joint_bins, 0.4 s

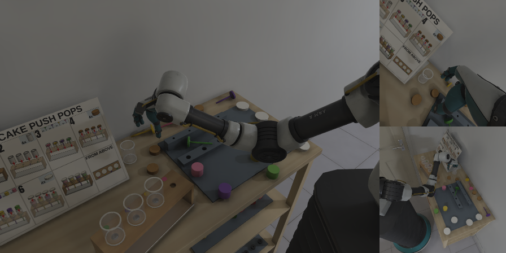R joints 32 19 86 -6 -89 37, 553 -425 183, 0 0 -100, 72 -70 0, 74, tips 15 3 125, 24 91 125, 6 91 125, -10 40 66, -22 39 60. Torso joints 459. Base. Camera 446 299 803, -3 -76 -65, -100 3 1

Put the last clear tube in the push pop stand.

135 125 111 124 137 129 197 128 128 128 128 128 128 128 128 128 128 128 128 128 128 128 128 128 128 128
